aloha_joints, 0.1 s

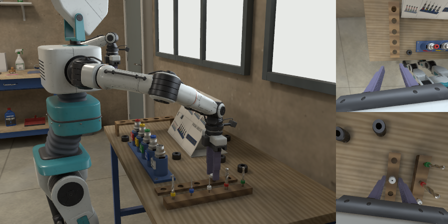R joints 83 58 -107 84 -91 67 -144, 481 -392 39, -1 0 -100, -18 -98 0, 46. L joints 106 84 -86 115 100 -107 32, 350 409 293, 0 0 -100, -2 -100 0, 54. Torso joints 399. Base. Camera -201 -1365 580, 44 87 -24, 89 -45 -1
[1.848, 1.467, -1.498, 2.012, 1.752, -1.873, 0.553, 0.42, 1.455, 1.019, -1.876, 1.463, -1.589, 1.169, -2.505, 0.36, 0.399, 0.000, 0.000, 0.000]

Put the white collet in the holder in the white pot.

[1.848, 1.467, -1.498, 2.012, 1.752, -1.873, 0.552, 0.42, 1.455, 1.019, -1.876, 1.464, -1.589, 1.169, -2.505, 0.05, 0.400, 0.000, 0.000, 0.000]
